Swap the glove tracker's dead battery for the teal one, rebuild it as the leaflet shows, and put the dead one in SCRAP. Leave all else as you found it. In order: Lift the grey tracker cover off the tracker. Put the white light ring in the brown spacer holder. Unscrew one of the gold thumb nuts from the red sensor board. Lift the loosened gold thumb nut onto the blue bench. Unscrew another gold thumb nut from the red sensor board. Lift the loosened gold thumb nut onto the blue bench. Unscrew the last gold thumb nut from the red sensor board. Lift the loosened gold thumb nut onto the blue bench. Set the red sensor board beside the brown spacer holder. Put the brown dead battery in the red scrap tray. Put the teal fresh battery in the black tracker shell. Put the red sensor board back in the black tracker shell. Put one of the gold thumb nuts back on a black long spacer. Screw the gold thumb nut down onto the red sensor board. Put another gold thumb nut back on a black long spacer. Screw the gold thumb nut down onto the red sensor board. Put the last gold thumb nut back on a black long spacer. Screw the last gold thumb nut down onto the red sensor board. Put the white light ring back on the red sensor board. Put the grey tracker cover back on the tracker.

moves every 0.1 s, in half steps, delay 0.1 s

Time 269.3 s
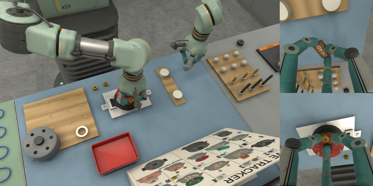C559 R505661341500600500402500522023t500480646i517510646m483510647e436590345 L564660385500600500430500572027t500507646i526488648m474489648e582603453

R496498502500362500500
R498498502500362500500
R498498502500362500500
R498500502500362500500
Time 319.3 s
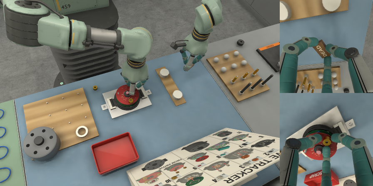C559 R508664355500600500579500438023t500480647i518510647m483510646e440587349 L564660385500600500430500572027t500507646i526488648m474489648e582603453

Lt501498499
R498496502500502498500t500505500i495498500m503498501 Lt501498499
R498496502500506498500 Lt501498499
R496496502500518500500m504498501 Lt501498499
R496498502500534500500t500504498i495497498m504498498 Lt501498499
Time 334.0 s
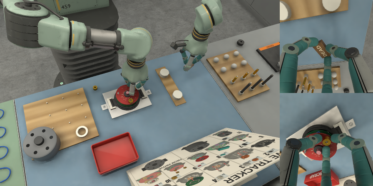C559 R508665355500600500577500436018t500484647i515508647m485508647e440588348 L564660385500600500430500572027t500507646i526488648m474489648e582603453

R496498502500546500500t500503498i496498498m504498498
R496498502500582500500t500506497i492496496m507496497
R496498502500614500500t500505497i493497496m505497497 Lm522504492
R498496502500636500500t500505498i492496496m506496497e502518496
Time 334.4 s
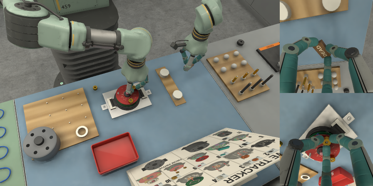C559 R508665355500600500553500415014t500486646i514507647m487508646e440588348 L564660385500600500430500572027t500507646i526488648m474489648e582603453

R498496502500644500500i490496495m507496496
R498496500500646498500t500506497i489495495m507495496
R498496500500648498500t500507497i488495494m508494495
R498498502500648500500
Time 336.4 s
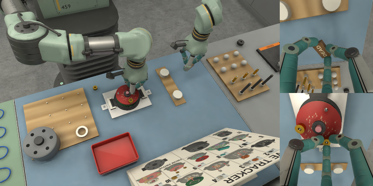C559 R508665355500600500514500599013t500486646i513507646m487508646e438599345 L564660385500600500430500572027t500507646i527488648m474489648e582603453

Rt500505498i492498497m506495497
R498492502t500502499i497499499m502498499
R498488502500494500500t500499500i501500500m499500500
R498482502500474500500t500498500i502501500m498501500
R498480502500448500500t500497500i503502500m497502500
R498484502500416500500t500496500i503502500
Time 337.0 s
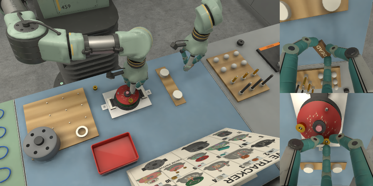C559 R508663355500600500506500600016t500484646i515507646m486508646e438597345 L564660385500600500430500572027t500507646i527488648m474489648e582603453

R498492502500392500500i502502500m498501500
R498502502500378498500t500498500
R496510502500378498500m499500500
R496516502500414498500
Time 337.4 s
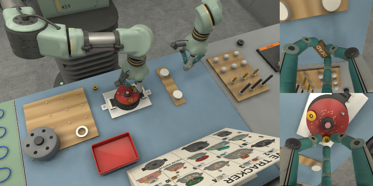C559 R508662355500600500445500584022t500481646i517509647m484510646e438594346 L564660385500600500430500572027t500507646i527488648m474489648e582603453

R496514502498454500500
R498510502
hold
Ri501500500
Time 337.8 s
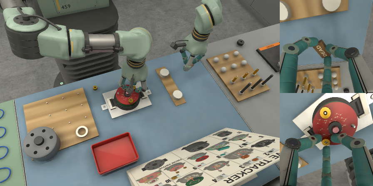C559 R508665355500600500423500564023t500480646i516510646m483510646e439595346 L564660385500600500430500572027t500507646i527488648m474489648e582603453

Lt500497499
hold
Rt500503500i497498500m503498500
R496498502500502500500t500504500m504498500
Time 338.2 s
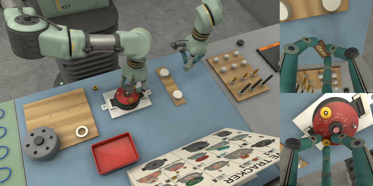C559 R508665355500600500423500564022t500481646i516510646m484510646e439595346 L564660385500600500430500572027t500507646i527488648m474489648e582603453

R496498502500506500500t500504500i496498500m504498500
R496498502500510500500i497498499m503498499
R498496502500516498500t500505498i494496497m507496497
R498498502500530498500t500507496i492495495m509495495
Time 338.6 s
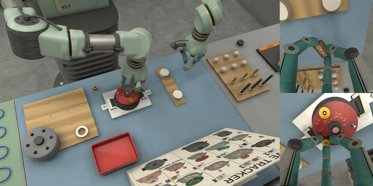C559 R508665355500600500427500568015t500484646i513507646m487508646e439595346 L564660385500600500430500572027t500507646i527488648m474489648e582603453

R498498502500548500500
R496496502500580500500t500507497i491496496m508494496
R496496502500612500500
R496496502500632500500i490497496m507493496e500526496
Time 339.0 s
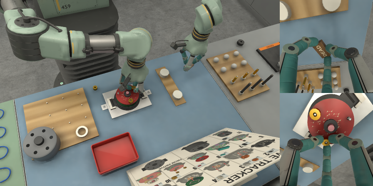C559 R508665356500600500461500592013t500485646i514506646m489508646e438596345 L564660385500600500430500572027t500507646i527488648m474489648e582603453

R496496502502640500500t500508497i489498495
R496498502502642500500i488498495m507492495
R496496504500642500500
R498496504500642500500t500508496i491499496m507489495
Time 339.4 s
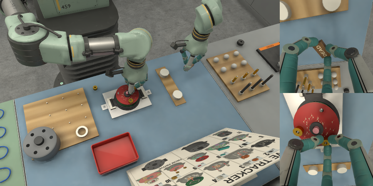C559 R508665356500600500543500590012t500485646i512505645m490510646e438601344 L564660385500600500430500572027t500507646i527488648m474489648e582603453

R498496504500642500500
R498498502500642500500m506486494
R498498502500634500500
R498498500500594500500i493501497m504484494 Li479505492
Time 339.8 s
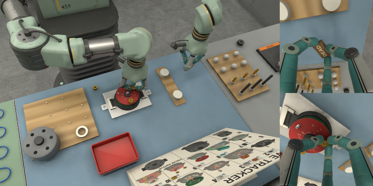C559 R508665356500600500596500528011t500485646i509505644m491512646e438605344 L564660385500600500430500572027t500507646i527488648m474489648e582603453

R496498500500550500500
Rt500509496i495502499
hold
hold
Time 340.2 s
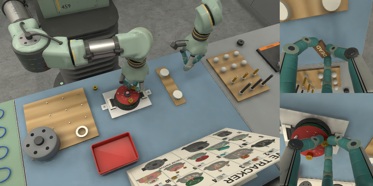C559 R508665356500600500600500506012t500485646i509507645m490511646e439606344 L564660385500600500430500572027t500507646i527488648m474489648e582603453

Rt500507497i496501499m506492496
Rt500502499i499499499m501496499
Rt500499500i502498500m499501500
Rt500498500i503498500m497501500
Rt500497500i503499500m496501500
Ri502500499
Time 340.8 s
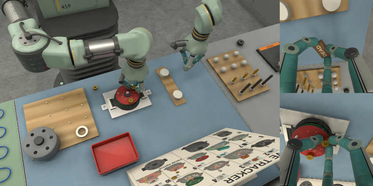C559 R508665356500600500600500506016t500483646i512507645m489514646e438606344 L564660385500600500430500572027t500507646i527488648m474489648e582603453

hold
hold
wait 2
R494480501500492500500t500499500i502501500m498500500
R488464503500480500500
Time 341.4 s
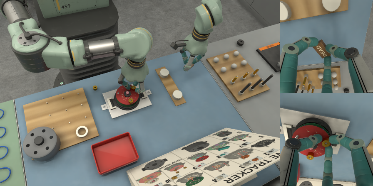C559 R508665356500600500600500507020t500481646i513508644m486514646e438605344 L564660385500600500430500572027t500507646i527488648m474489648e582603453

R465464504500446500500t500498500i503502501m497499500
R443476508500408500500i503502502m497498501
R427490508500382500500i503502502m497498501
R421494510500372500500t500499500
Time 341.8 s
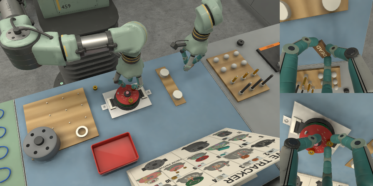C559 R502660357500600500591500542024t500479646i516509646m483512646e434601342 L564660385500600500430500572027t500507646i527488648m474489648e582603453

R421496510500370500500m499499500
R420498512500370500500i501501500m499499500
R421498510500370500500
R421498510500370500500
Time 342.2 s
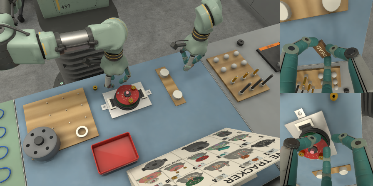C559 R487660358501600500525500597026t500479646i518511646m482511647e420595337 L564660385500600500430500572027t500507646i527488648m474489648e582603453

R421500510500370500500
R423504510500370502500
R429516508500370502500
R439528508500374502500
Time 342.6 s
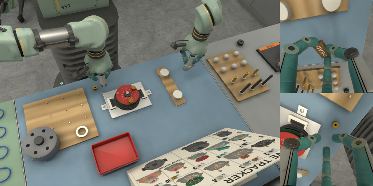C559 R474661360500600500449501586027t500479646i518511646m482511647e409591335 L564660385500600500430500572027t500507646i527488648m474489648e582603453

R459538506500390500500
R479536504500414500500
R492526501500448500500
R498512502 Lm521504492
